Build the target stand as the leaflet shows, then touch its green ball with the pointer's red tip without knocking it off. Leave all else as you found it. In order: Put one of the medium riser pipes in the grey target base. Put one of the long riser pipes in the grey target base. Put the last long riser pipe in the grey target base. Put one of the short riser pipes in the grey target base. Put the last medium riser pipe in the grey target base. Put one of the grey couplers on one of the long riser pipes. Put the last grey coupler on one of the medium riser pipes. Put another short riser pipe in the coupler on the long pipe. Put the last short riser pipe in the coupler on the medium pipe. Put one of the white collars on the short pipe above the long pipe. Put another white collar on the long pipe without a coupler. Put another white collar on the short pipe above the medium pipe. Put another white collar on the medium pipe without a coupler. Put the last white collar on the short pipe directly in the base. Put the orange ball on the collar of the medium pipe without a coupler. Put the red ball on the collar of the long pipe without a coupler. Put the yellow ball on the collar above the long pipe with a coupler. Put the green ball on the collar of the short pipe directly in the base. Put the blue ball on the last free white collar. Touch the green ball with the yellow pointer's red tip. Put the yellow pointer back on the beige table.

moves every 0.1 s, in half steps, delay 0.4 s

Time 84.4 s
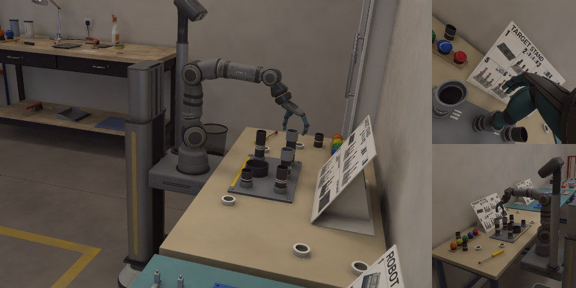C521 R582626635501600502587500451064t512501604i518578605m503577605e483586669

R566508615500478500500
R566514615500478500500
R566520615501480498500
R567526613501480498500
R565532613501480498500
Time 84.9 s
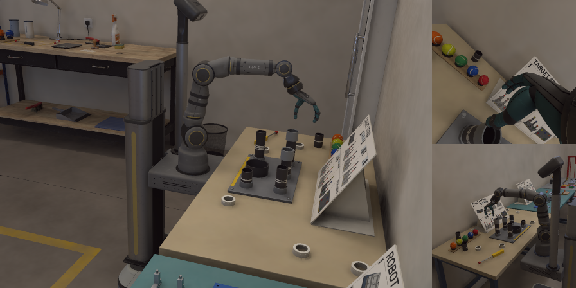C521 R598624664500600502595501469064t512501604i518578605m503577605e495586674

R566536611500480500500
R564542610498480499500
R562550608499478498500e566542544
R560558603501478498500
R554566593501478498500
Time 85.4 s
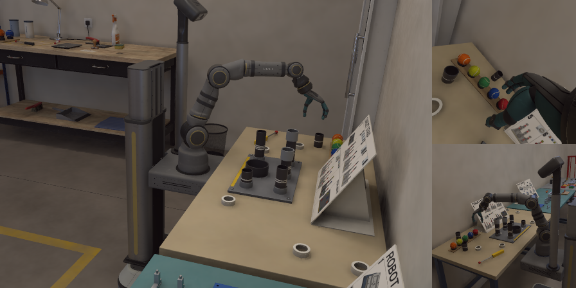C521 R612629688500600501598501483064t512501604i518578605m503577605e507590679

R547574580500480500500
R534572556501484498500
R520562531501488498500
R507538512501492498500
R501518502
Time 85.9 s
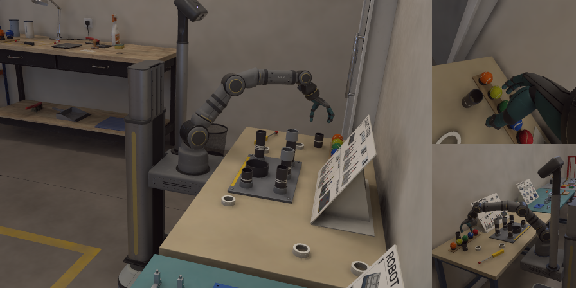C521 R625642712499600500600501499064t512501604i518578605m503577605e522600688

hold
hold
hold
hold
hold
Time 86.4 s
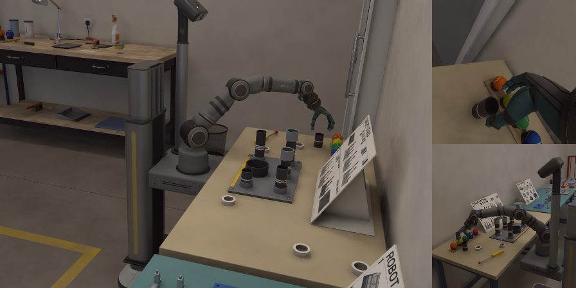C521 R629652718500600500600500507064t512501604i518578605m503577605e528605691

R499496498
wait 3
R501514498t500503500i499496500m500497500
R501532498t500504500i499497500m501499500
R501546498t501510500i499493500m501497500
R499546498t500502500i500498500m500499500
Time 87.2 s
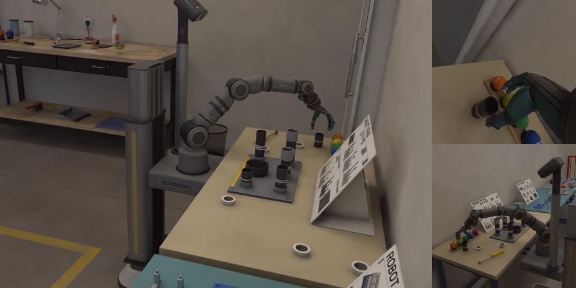C521 R629652718500600500600500507064t512501604i518578605m503577605e527605691

R499540498t500507500i500495500m500496500
R499530498t500498500i500501500m500499500
R501516498t500498500
hold
hold
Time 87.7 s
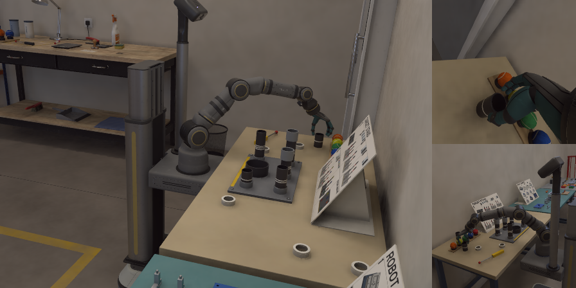C521 R629661718500600500600500507053t513507604i517572605m503574605e528605691

hold
R499500498t500503500i500497500m500497500
R499502498t500509500i500491500m500492500
Rt500512500i500487500m500488500
Rt500512500i500488500m500488500
Rt500510500i500488500m500488500
R501496498t500501500i500499500m500501500
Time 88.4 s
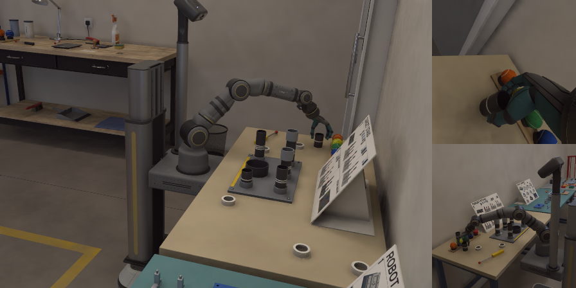C521 R629663718500600500600500507053t513507604i517572605m504572605e528606692

R501476498t501508498i500496499m500501499
R497452495t501516496i500493497m500500498
R490420485500502500500t501516497i500491498m500497499
R480402469500504500500t501516497i500487498m500493499
R466396451500506500500i499487498
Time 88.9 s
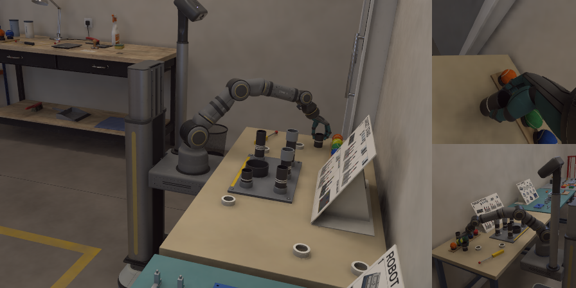C521 R629663718500600500600500507036t512513605i518562606m504562606e528606692

R454400435500506500500
R446410422500506500500
R440416414500506500500
R437426409501506502500
R436432406499506502500
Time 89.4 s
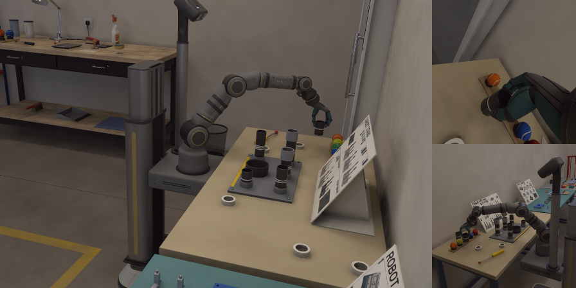C521 R625644712500600500600500504033t512516604i518562606m503562605e524601689

R434438404499506502500
R433442401499506502500
R432448399499506502500
R430452398499506502500
R430456398500506500500
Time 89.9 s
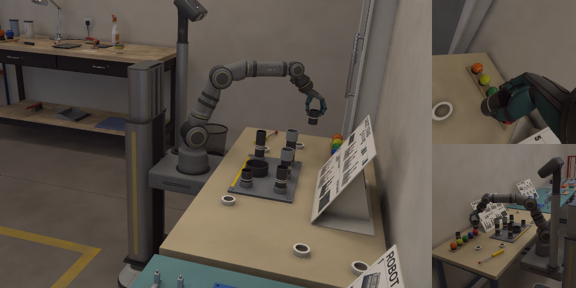C521 R609625690500600500600500499033t512516604i518562606m503562605e506589678

R428462396500508500500
R430470398499508502500
R436482404499508502500
R454504430499506502500t503517496m500495498
R471522456
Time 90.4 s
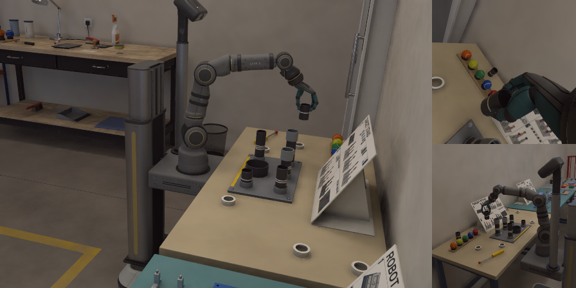C521 R594615667501600500600499494033t512516604i518562606m503562605e491586673

R489522480500504500500
R496512493500502500500
hold
Rt500516496m501496499
hold
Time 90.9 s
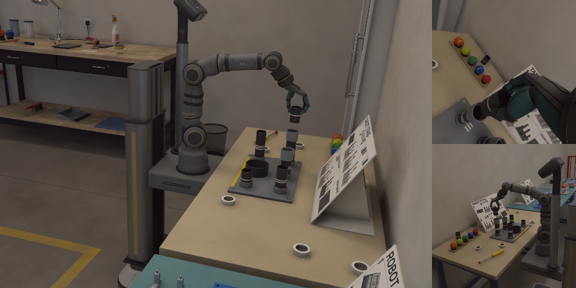C521 R583615652500600500599500490033t514516604i518562606m503561605e483586671

hold
hold
R502500499
hold
hold
